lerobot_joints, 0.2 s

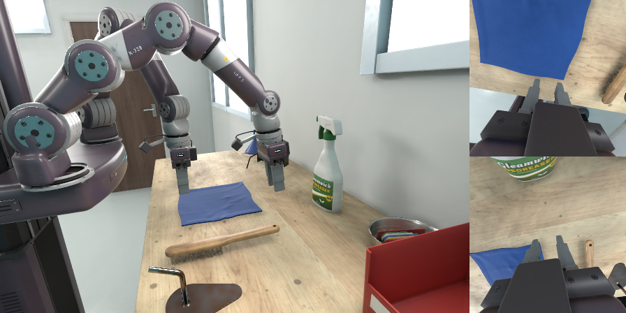R joints -3 46 7 83 -2 38 6, 566 -173 1000, 12 -2 -99, -3 -100 2, 35. L joints -47 26 20 103 0 31 49, 316 -86 997, -1 1 -100, 2 -100 -1, 32. Torso joints 786. Camera 303 -768 1274, 23 93 -28, 96 -26 -6
{"right_j1.pos": -2.5, "right_j2.pos": 45.7, "right_j3.pos": 6.6, "right_j4.pos": 82.6, "right_j5.pos": -2.4, "right_j6.pos": 38.0, "right_j7.pos": 6.0, "right_grip.pos": 37, "left_j1.pos": -47.2, "left_j2.pos": 26.2, "left_j3.pos": 20.0, "left_j4.pos": 103.0, "left_j5.pos": -0.5, "left_j6.pos": 31.5, "left_j7.pos": 48.6, "left_grip.pos": 34, "t1.pos": 785.6}

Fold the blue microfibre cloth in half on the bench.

{"right_j1.pos": -6.5, "right_j2.pos": 45.8, "right_j3.pos": 7.9, "right_j4.pos": 84.3, "right_j5.pos": -0.5, "right_j6.pos": 40.0, "right_j7.pos": 6.7, "right_grip.pos": 33, "left_j1.pos": -50.3, "left_j2.pos": 31.4, "left_j3.pos": 20.4, "left_j4.pos": 98.8, "left_j5.pos": 0.3, "left_j6.pos": 29.8, "left_j7.pos": 51.0, "left_grip.pos": 34, "t1.pos": 785.4}
